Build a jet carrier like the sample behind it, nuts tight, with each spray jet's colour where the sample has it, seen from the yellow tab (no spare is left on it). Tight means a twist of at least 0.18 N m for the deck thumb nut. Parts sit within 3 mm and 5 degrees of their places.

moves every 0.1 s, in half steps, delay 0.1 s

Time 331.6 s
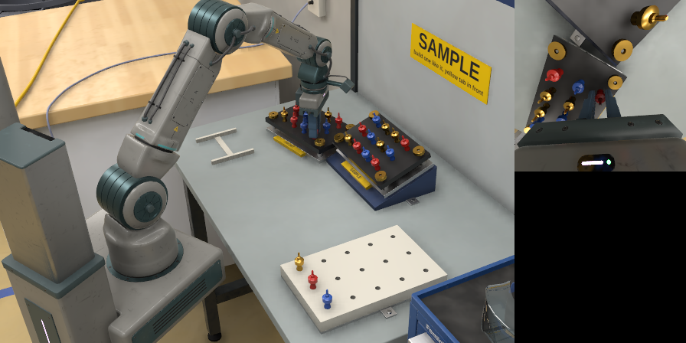C533 R518728643499600501467501406017e469625584

hold
hold
R500500500
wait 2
R500486500
R499468498
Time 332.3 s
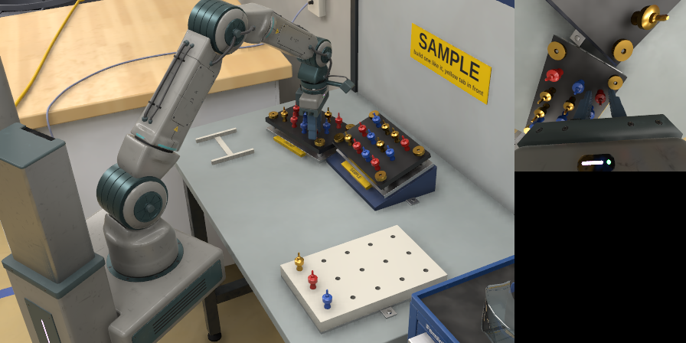C533 R518728643499600501467501406029e469625584

R493444494
R486432486
R474432474
R466442464
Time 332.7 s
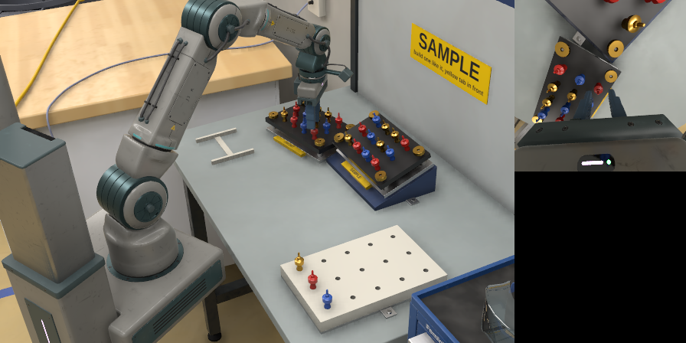C533 R517718642499600501467501406029e465621581

R469462465
R477480475
R488494487
hold
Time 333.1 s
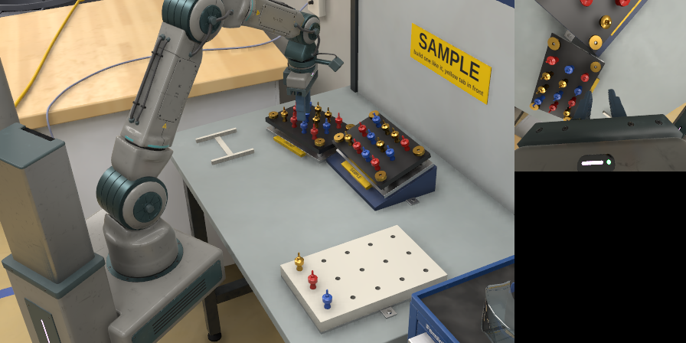C533 R511709635499600501466501406029e458614574

hold
hold
hold
hold
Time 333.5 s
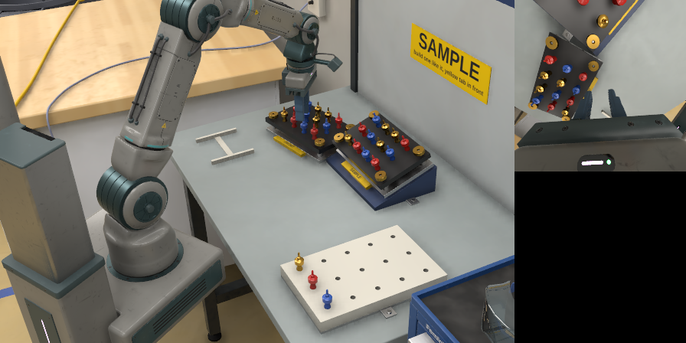C533 R510709635499600501466501406029e458614574

hold
hold
hold
hold
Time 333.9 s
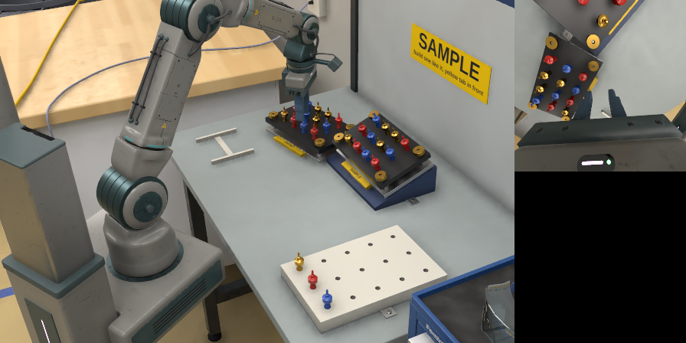C533 R510709635499600501466501406029e458614574

done
